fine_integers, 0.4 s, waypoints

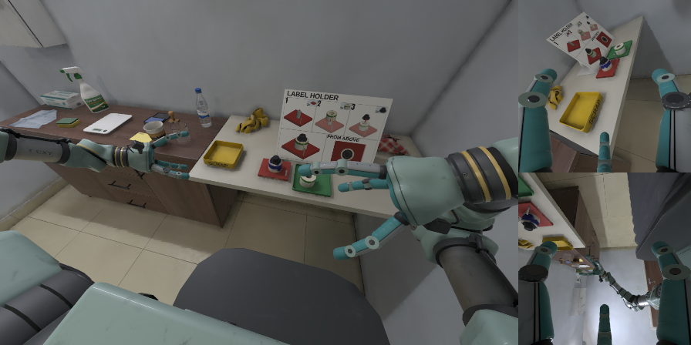R 302 -61 293, 8 72 -69, -82 44 36, 142, tips 0 -82 147, 71 41 147, -71 41 147. L 463 371 161, 50 -81 -30, -85 -53 1, 142, tips 0 82 147, 71 -41 147, -71 -41 147. Base. Camera 103 21 546, 67 17 -72, 25 -97 0
30221,-6107,29275,-11518,22681,9154,14210,0,-8181,14668,7075,4071,14674,-7073,4071,14675,46323,37093,16139,18871,-10399,13769,14210,0,8202,14656,7109,-4106,14652,-7110,-4103,14653,0,0,0

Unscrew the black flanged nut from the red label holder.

30256,-5973,29270,-11521,22669,9152,14210,0,-8180,14669,7073,4070,14675,-7073,4070,14675,46325,37105,16125,18868,-10410,13774,14210,0,8202,14656,7110,-4106,14652,-7111,-4104,14652,2817,10176,-21
